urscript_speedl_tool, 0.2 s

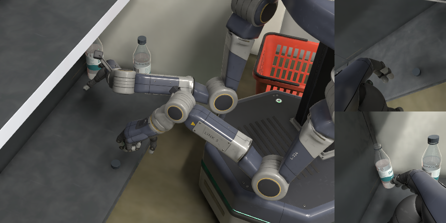R -206 1047 1213, -70 67 26, 35 0 94, 96, tips 15 -13 123, 21 104 125, 4 106 126, -13 107 121, -27 102 104. L -43 1060 913, 0 100 -1, 98 0 -19, 57, tips 15 -11 125, 24 -83 125, 6 -83 126, -10 -40 66, -21 -39 59. Camera 1224, 3 70 71, 100 -4 0

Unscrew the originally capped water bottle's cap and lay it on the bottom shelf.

halt
